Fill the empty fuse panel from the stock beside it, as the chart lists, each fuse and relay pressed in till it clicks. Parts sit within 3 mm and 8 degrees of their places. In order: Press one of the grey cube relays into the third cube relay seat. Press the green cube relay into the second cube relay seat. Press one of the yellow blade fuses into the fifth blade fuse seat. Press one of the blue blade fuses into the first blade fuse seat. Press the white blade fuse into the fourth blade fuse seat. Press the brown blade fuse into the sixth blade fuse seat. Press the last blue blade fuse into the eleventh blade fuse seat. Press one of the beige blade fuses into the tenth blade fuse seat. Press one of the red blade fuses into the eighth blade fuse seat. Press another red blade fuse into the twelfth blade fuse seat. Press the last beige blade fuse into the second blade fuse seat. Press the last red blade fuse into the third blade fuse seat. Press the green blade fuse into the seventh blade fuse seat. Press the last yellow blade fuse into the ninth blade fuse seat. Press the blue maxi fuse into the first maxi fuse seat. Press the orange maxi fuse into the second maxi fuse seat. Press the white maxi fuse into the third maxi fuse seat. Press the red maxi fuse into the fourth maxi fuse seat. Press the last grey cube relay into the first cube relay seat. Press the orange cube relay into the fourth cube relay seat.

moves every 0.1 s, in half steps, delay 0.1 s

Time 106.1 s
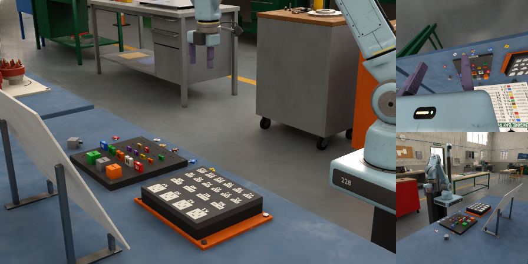C520 R504579603500600499561499421072e581504590

hold
B500495500
B500483500
B500467500
B500455500
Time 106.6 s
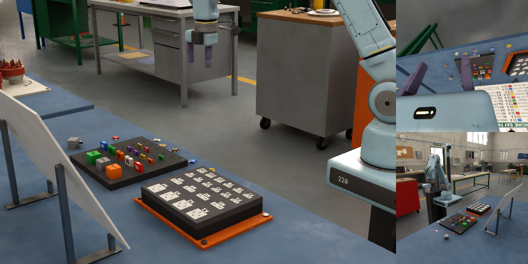C520 R498579610500600499561500421072e577504595

B500450500
B500453500
B500464500
B500479499
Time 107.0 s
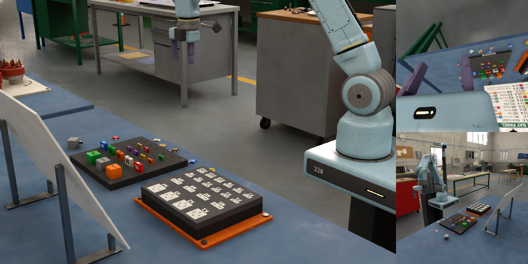C520 R487579624500600499561499421072e564504611

hold
hold
hold
hold
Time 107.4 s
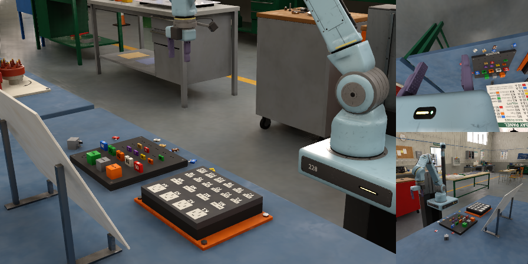C520 R487579626500600499561499421072e564504612

hold
R487496494504490500463
R471494489508480503500
R456502479511468502500
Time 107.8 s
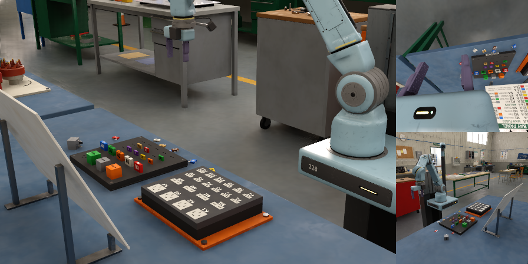C520 R484578624499600502567502425060e562505612

R446510477515456502500
R431520470518448505500
R424526466523442505500
R422532467523440505500
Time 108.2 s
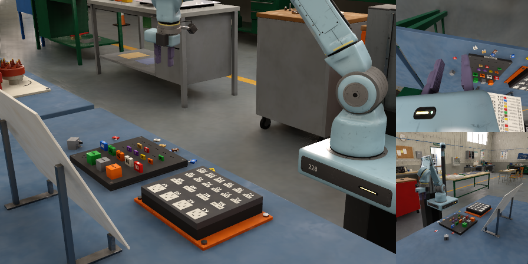C520 R468583617492598516591514461035e552510609

R422534467522440507500
R423534468522440507500
R423534468523440505500
R420538466523440505500
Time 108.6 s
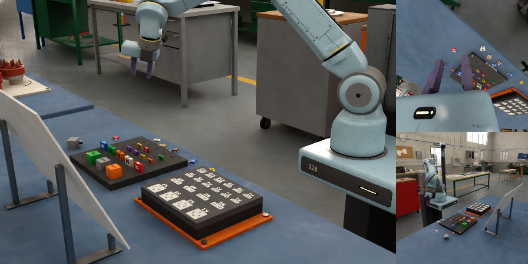C520 R454589611481595524598520501035e541517606

R420540466522440507500e455542493
R422538467522440507500e456544495
R423540468522440507500
R423542465522438507500
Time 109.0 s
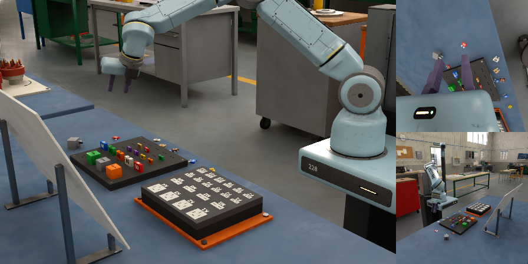C520 R437597603465590527586520546035e531527604

R422542467522440507500
R423544468522440507500
R423546468523440505500
R427546470522444507500
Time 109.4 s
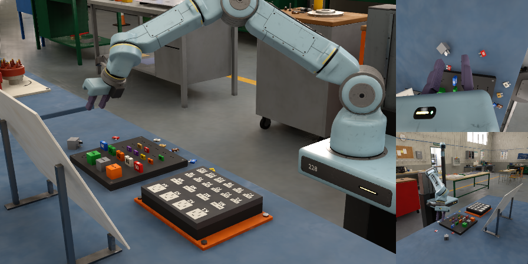C520 R421607595450584522556512582035e522540601

R429546469520446506500
R442542475516454505500
R456536484511464505500
R470530491508476503500
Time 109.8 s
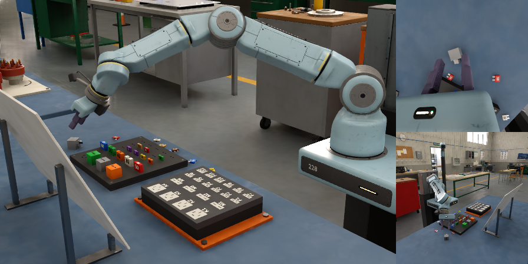C520 R407617590441579512522501597035e515553600

R483522494506486502500
R490512496
hold
hold
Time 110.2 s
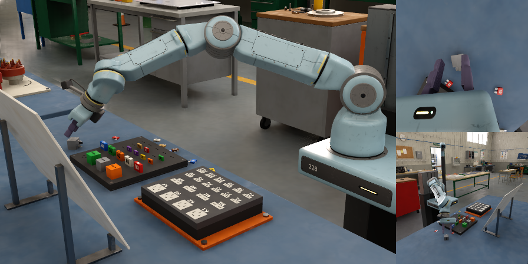C520 R405619589440579512518500598035e513558600

hold
R501506503500498500500
R501514506
R502518504500498500500
R502520501
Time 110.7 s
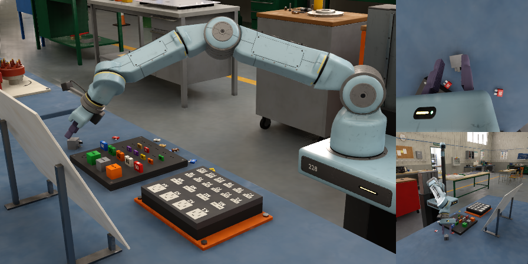C520 R406622589440579511517500599035e513558601

R500532500
R500540500e494524506
R498532499
R498516499
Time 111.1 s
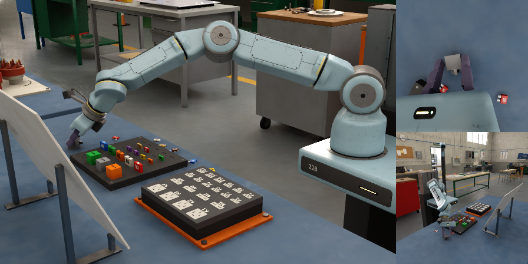C520 R406629590440579511517500599035e512562601

R499504497
hold
hold
hold
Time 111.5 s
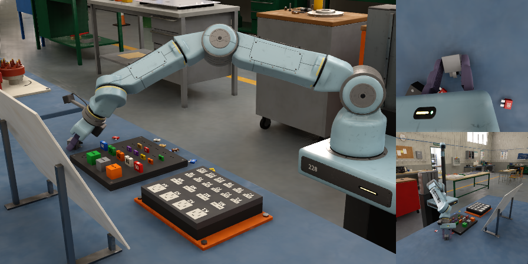C520 R405630589439579511517500599035e511563601

R500500500500500500465
hold
hold
hold
hold
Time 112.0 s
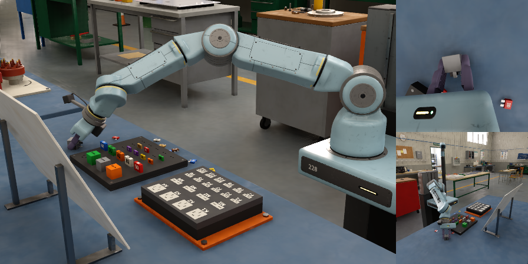C520 R405630589439579511517500599027e511563601

hold
R500496500
R500490500
R511478502
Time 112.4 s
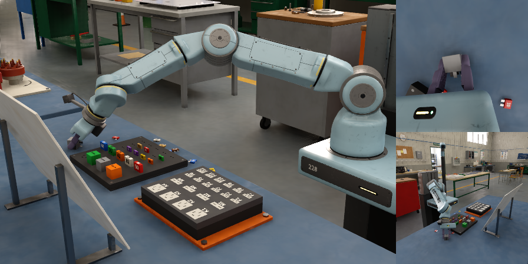C520 R405629589439579511517500599027e512562601

R528464504501498503500
R544446514506492509500
R554432527513484517500
R557430537514478519500
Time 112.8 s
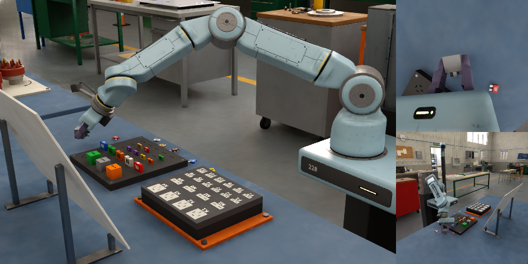C520 R415616594431572510509494599027e519545605

R556444535513476517500e556416519
R549464531510474514500
R554482527507470507500
R565494528506466502500
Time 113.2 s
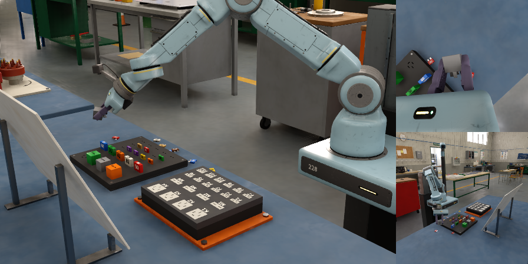C520 R427608600424565500489487599027e531531611

R586514529502460494500
R601532531497456486500
R600546528492462479500
R588556525491468473500
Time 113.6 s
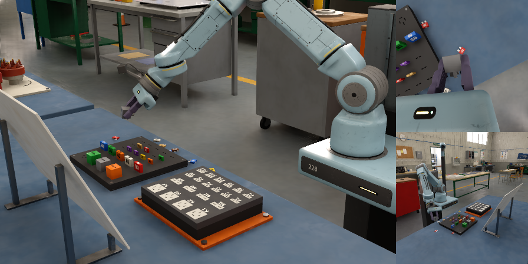C520 R448616607435573478460492591027e541526624

R555560518493478477500
R524558515495486482500
R499544509498492489500
R489524502
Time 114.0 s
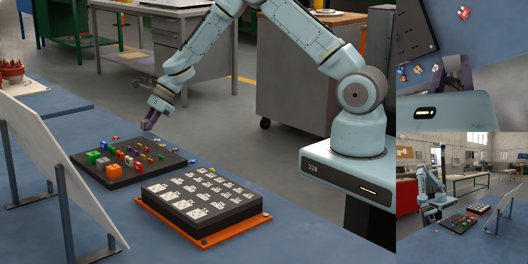C520 R452626610446579470451500587027e538529622

R490510501
hold
hold
hold
R500502500498500499500
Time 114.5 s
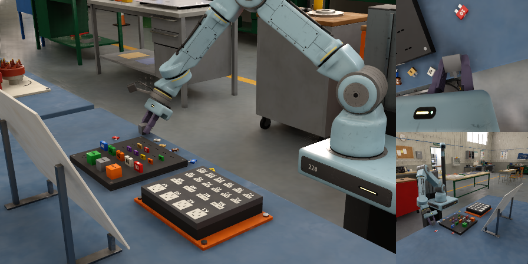C520 R451627610446579470451499587027e536530622

R500506500
R500510500
R500510500
R500508500
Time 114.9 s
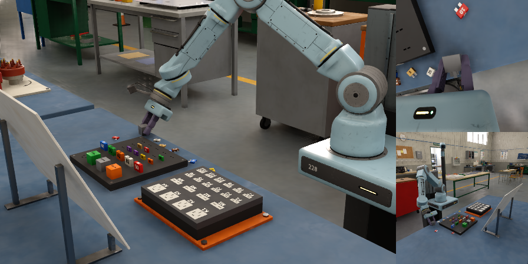C520 R451629610447579469451500587027e536531622

hold
R500502500
hold
hold
R500502500500500500510
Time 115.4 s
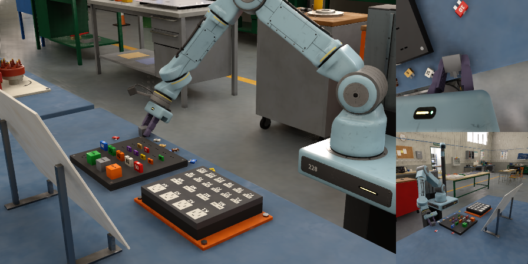C520 R451629610446579469451500587027e536531623

R500502500500500500508
hold
hold
R499482502
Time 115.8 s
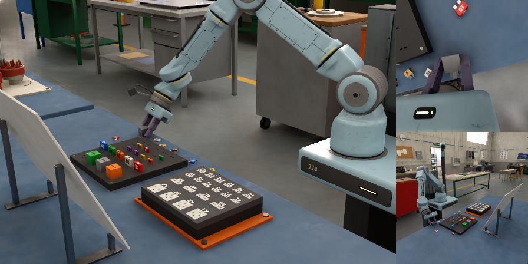C520 R451630610446579469451500587035e535532623

R499454502
R499444502502500497500
R499458502505500492500
R500472500510500485500
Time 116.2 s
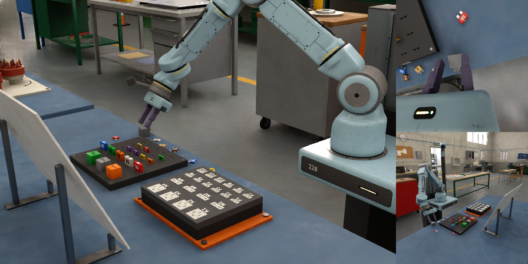C520 R451619610450582471450500587035e537525615

R502478501512500477500
R499480502517502470500
R501484503520502465500
R502490501522500462500
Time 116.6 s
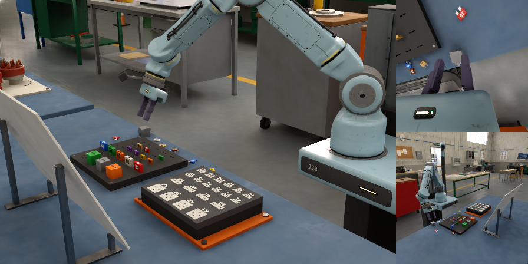C520 R451616610466592481451500587035e533524599

R501492503525500457500
R501494503526502455500
R501494503526502455500
R501500503525500457500
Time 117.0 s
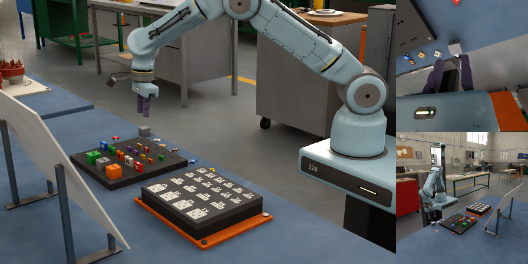C520 R451614611501600501451500587035e524533587

R501504503524500458500
R502508501523500460500
R502510501520500461500
R500514500515500469500
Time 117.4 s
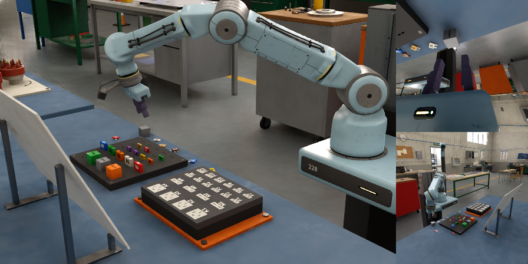C520 R452615611527595516451500587035e515548584

R501516503512500477500
R500516500511500483500
R500518500508500488500
R500516500503500492500
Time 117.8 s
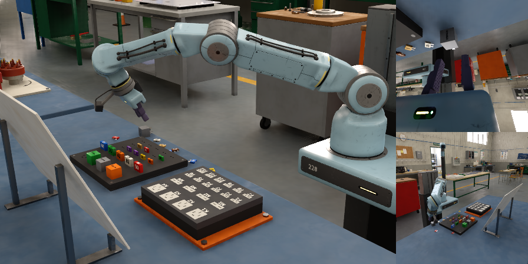C520 R452619611540589523451499587035e511560584

hold
R500504500
hold
hold
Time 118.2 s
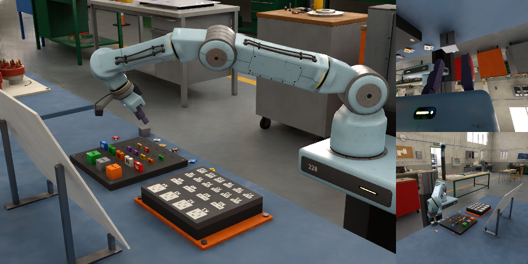C520 R452620611540588523451500587035e510562584

hold
R499506497499500502500
R500512493
R500516496499500502500
R501522498
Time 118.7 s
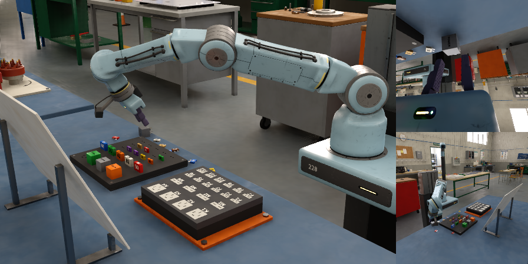C520 R452622610540589523451500587035e510561584

R500532500
R499538497
R501530498
R501518498
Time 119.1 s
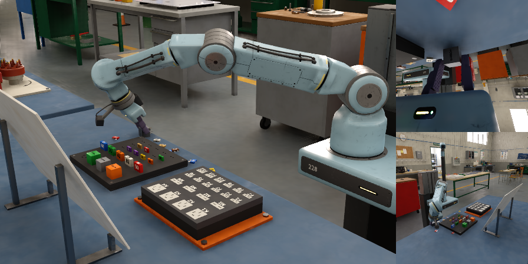C520 R452629610539589522451500587035e509564583

hold
R500502500
hold
hold
R500500500498500499465
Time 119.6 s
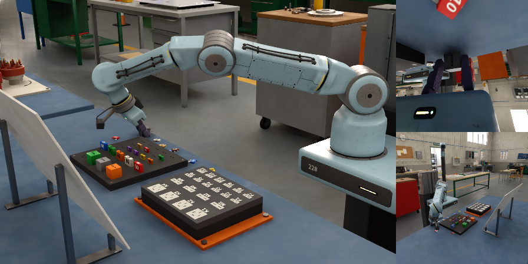C520 R452630610540589522451500587035e509565583

hold
R500500500500500500500
hold
hold
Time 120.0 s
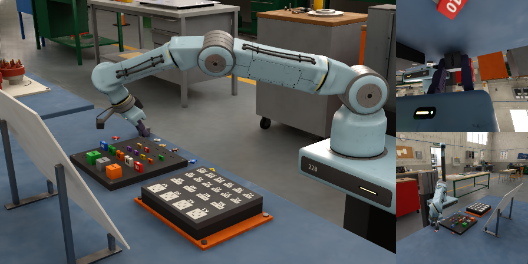C520 R452630610540589522451500587027e509565583

hold
R500496500
R500488500
R503476492496498502500
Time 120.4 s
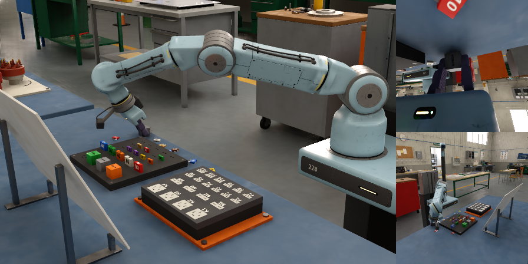C520 R452628610540589522451500587027e509564583

R506464475489492502500
R511454445479484503500
R517454414467474507500
R521458392460468510500
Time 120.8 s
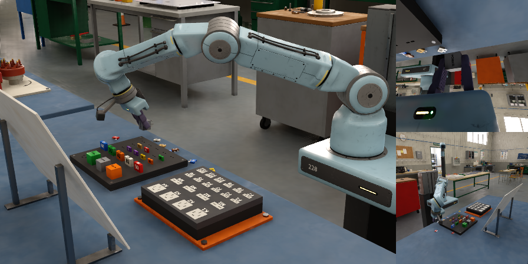C520 R454620599534593513440511579027e514551578

R522462384456466510500
R522470384454466509500
R522474384454466509500e532448499
R523476382454464509500
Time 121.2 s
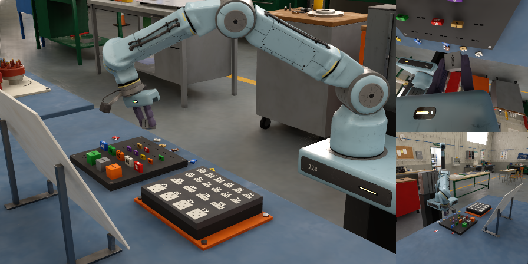C520 R461612570527595486419530550027e522536575

R523480382454464509500
R521482381454464509500
R523482382453464510500
R521484381451464509500
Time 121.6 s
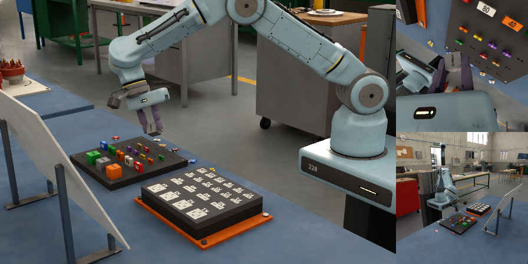C520 R466607544527588462407535514027e526531574

R522488384454466509500
R521492381452464508500
R522492384454464509500
R521494381453464510500e478534493
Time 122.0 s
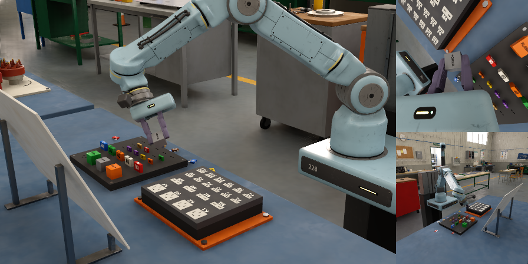C520 R471605522534576445406529482027e525533572

R523498379453466510500
R521502385454466509500
R521506392457468508500
R517512406462472507500
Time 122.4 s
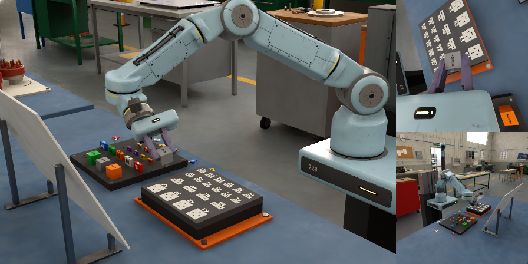C520 R477606494547555431415509449027e519544567

R516518423470476507500
R511522450481484504500
R506520473489492502500
R501516487
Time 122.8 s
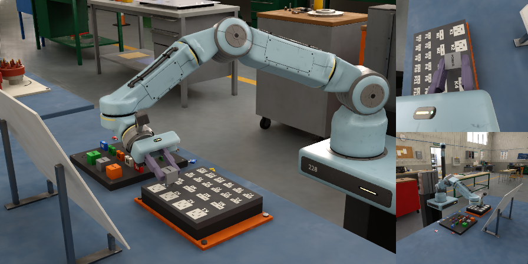C520 R479610484553548430421500439027e515554561

R500508496
R500504500500500500500
hold
hold
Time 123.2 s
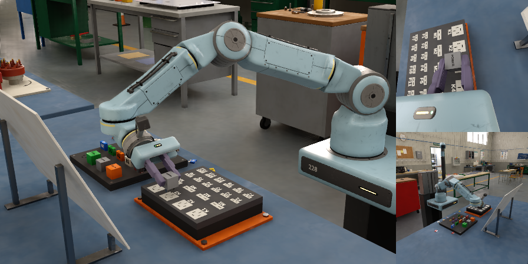C520 R479611484553547430421499439027e515555561

hold
R499502497498500499500
R497506493
R499508494
R501506498
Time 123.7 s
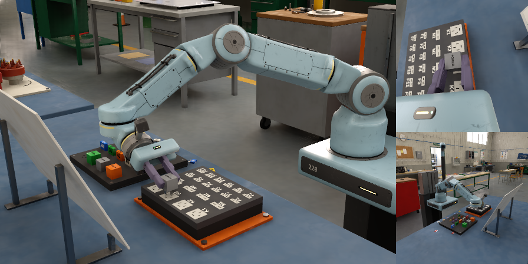C520 R479612483553547430421499439027e514557560

R500506500
R499508502
R500510500
R500510500
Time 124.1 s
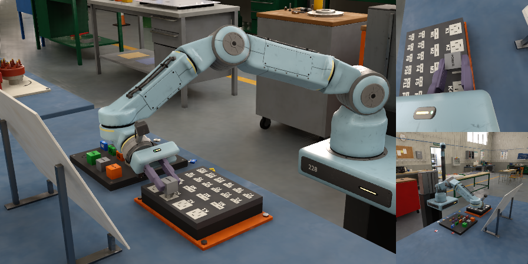C520 R479613483553547429420499439027e514558560

R500508500500500500500
R500506500
hold
hold
R500512500
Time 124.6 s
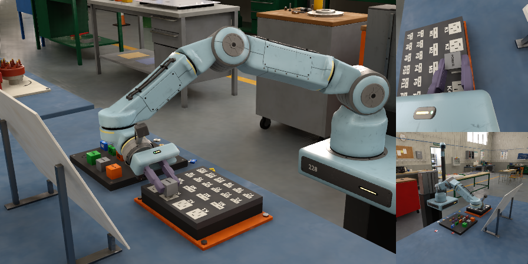C520 R479614483553546429420499439027e514558560

R500522500
R500526500
R500528500
R500526500
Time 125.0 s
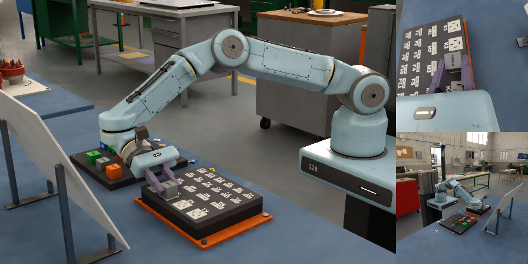C520 R479616483553546429420499440027e513560560

R500520500
R500510500
R500502500
R500500500
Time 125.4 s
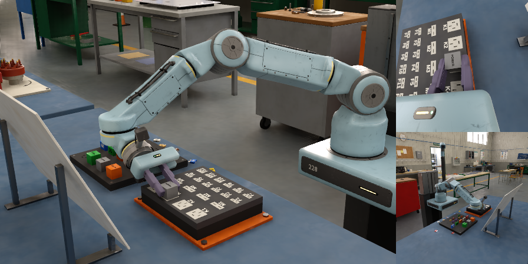C520 R479616483553546429420499440027e514559560

hold
hold
R500500500500500500510
R500500500500500500508
hold
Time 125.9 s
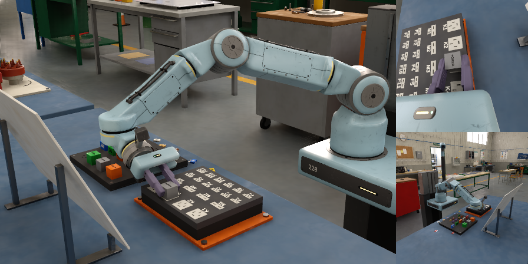C520 R479616483553546429420499440037e514559560

hold
R500488500
R500464500
R504446500499502502500
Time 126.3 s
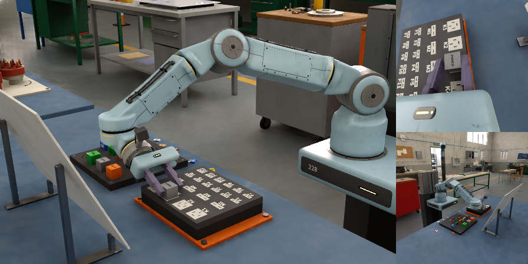C520 R479614483553546429420499440035e514557560

R512440503497508501500
R503428499492522502500e523430534
R478410490486540503500e529426540
R449408487482554503500
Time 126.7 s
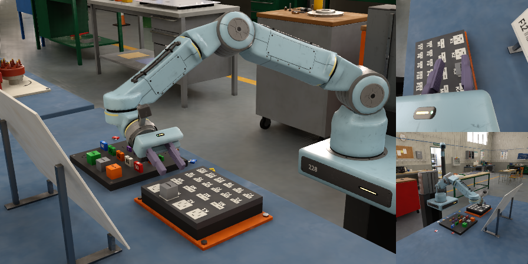C520 R479599483544544421414496450035e519543566

R429416488482560503500
R414430497485558502500
R406436506485560502500
R400444519485562502500
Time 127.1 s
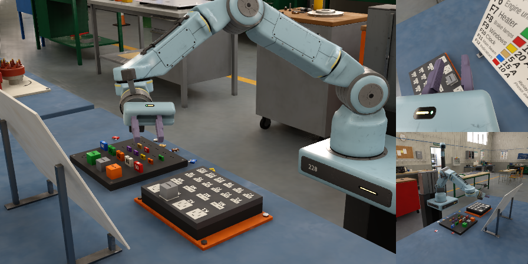C520 R461580481500532405400491497035e524534571

R397450532487564499500
R395456545488564497500
R401462555489562495500
R405470567490562494500
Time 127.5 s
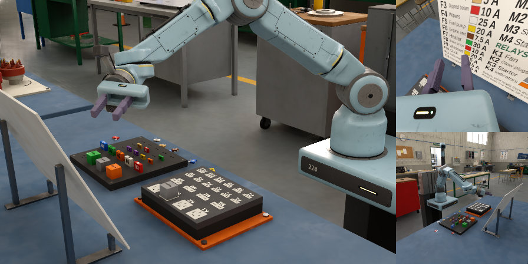C520 R439570490457524413410495543035e527530573

R408476577492562490500
R417486585493562488500
R426494590494560487500
R436504597495560482500
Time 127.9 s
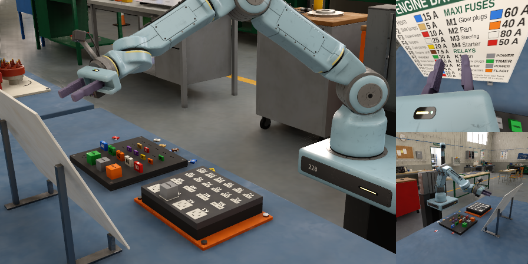C520 R421567508426526438437506578035e528528573

R446510603495560478500
R458516604496560476500
R469524604496558473500
R484532596495556471500
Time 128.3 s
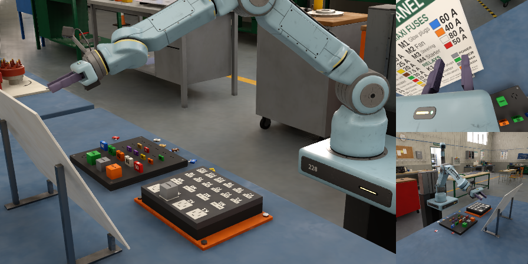C520 R412571530412540473478517596035e531527565

R495538594494554468500
R508546588492552464500
R519552578490548463500
R529556566490546460500
